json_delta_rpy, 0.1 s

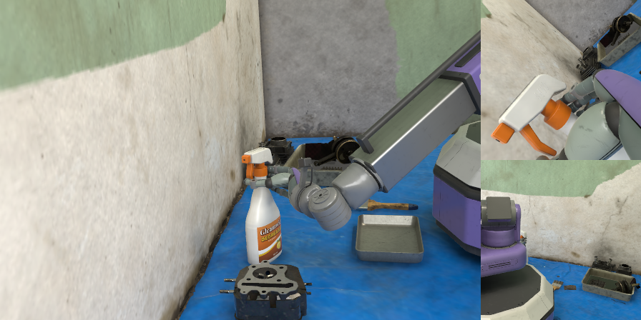R 414 589 210, 87 49 0, 49 -87 -1, 66, tips 15 7 122, 21 88 123, 4 89 123, -13 89 120, -28 97 101. Camera -545 1281 591, 80 -54 -28, -58 -82 -7

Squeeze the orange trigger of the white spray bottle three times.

{"arm": {"grip": 0.52, "thumb": {"thumb_x": 0.0, "thumb_y": 1.4, "thumb_z": 0.0}, "index": {"index_x": 0.0, "index_y": -3.6, "index_z": -0.2}, "middle": {"middle_x": 0.0, "middle_y": -3.8, "middle_z": 0.0}, "ring": {"ring_x": 0.0, "ring_y": -3.8, "ring_z": 0.0}, "little": {"little_x": 0.0, "little_y": -3.0, "little_z": 0.7}}}
